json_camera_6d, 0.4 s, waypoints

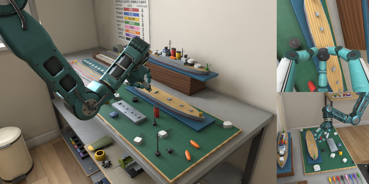R 35 -30 913, 43 46 78, 90 -23 -36, 26, tips 0 -20 152, 19 11 152, -19 11 152. Base. Camera 491, -5 -89 -46
{"arm": {"position": [0.035, -0.030, 0.913], "rotation": [-0.011, -0.860, 0.510, 0.904, -0.227, -0.363], "gripper": 0.026, "thumb": [0.000, -0.020, 0.152], "index": [0.019, 0.011, 0.152], "middle": [-0.019, 0.011, 0.152]}, "base": [0.000, 0.000, 0.000]}

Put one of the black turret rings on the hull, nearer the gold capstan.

{"arm": {"position": [0.073, -0.020, 0.888], "rotation": [-0.632, -0.465, 0.621, 0.525, -0.845, -0.099], "gripper": 0.011, "thumb": [0.000, -0.017, 0.151], "index": [0.014, 0.008, 0.150], "middle": [-0.014, 0.008, 0.150]}, "base": [0.000, 0.000, 0.000]}
